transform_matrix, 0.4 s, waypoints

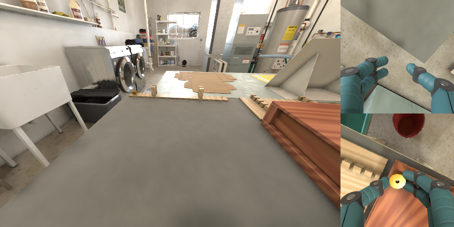R 91 -757 116, 0 0 -100, -99 13 0, 20, tips 0 -21 145, 12 17 146, -12 17 146. L 436 173 111, 0 0 -100, -100 8 0, 31, tips 0 25 146, 12 -23 146, -12 -24 147. Base. Head -30 32. Camera 186 -45 249, 73 -42 -53, -50 -87 0
right matrix: -0.133 -0.991 0.004 0.091 -0.991 0.133 0.001 -0.757 -0.001 -0.004 -1.000 0.116; gripper: 0.020; thumb: 0.000 -0.021 0.145; index: 0.012 0.017 0.146; middle: -0.012 0.017 0.146
left matrix: -0.076 -0.997 -0.002 0.436 -0.997 0.076 -0.003 0.173 0.003 0.001 -1.000 0.111; gripper: 0.031; thumb: 0.000 0.025 0.146; index: 0.012 -0.023 0.146; middle: -0.012 -0.024 0.147
base: 0.000 0.000 0.000
head: -0.522 0.559

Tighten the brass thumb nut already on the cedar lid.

right matrix: -0.679 -0.734 0.006 0.090 -0.734 0.679 0.000 -0.758 -0.004 -0.004 -1.000 0.116; gripper: 0.006; thumb: 0.000 -0.013 0.142; index: 0.012 0.011 0.144; middle: -0.012 0.011 0.144
left thumb: 0.000 0.024 0.146; middle: -0.012 -0.023 0.146
base: 0.000 0.000 -0.001
head: -0.520 0.559
